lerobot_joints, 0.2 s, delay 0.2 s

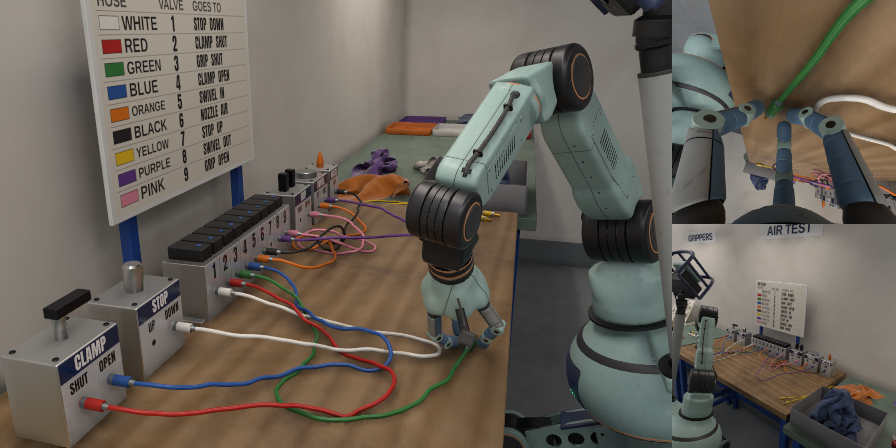R joints -63 27 87 -19 88 84, 240 357 22, -8 -47 -88, 97 -23 4, 21, tips 0 -34 147, 10 6 147, -9 5 147. Torso joints 73. Base. Camera 181 1199 461, 27 -91 -30, -96 -28 -1
{"j1.pos": -62.9, "j2.pos": 26.7, "j3.pos": 87.4, "j4.pos": -19.0, "j5.pos": 88.2, "j6.pos": 84.3, "grip.pos": 15, "thumb_x.pos": 0.0, "thumb_y.pos": -33.6, "thumb_z.pos": 146.8, "index_x.pos": 10.2, "index_y.pos": 6.3, "index_z.pos": 147.0, "middle_x.pos": -8.5, "middle_y.pos": 5.2, "middle_z.pos": 146.9, "t1.pos": 72.8, "forward.pos": 0.0, "left.pos": 0.0, "turn_left.pos": 0.0}

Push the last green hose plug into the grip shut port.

{"j1.pos": -62.7, "j2.pos": 27.2, "j3.pos": 87.9, "j4.pos": -19.1, "j5.pos": 87.2, "j6.pos": 84.5, "grip.pos": 17, "thumb_x.pos": 0.0, "thumb_y.pos": -33.8, "thumb_z.pos": 146.8, "index_x.pos": 16.8, "index_y.pos": 6.7, "index_z.pos": 148.8, "middle_x.pos": -8.6, "middle_y.pos": 5.0, "middle_z.pos": 146.9, "t1.pos": 72.8, "forward.pos": 0.2, "left.pos": 0.0, "turn_left.pos": 0.0}
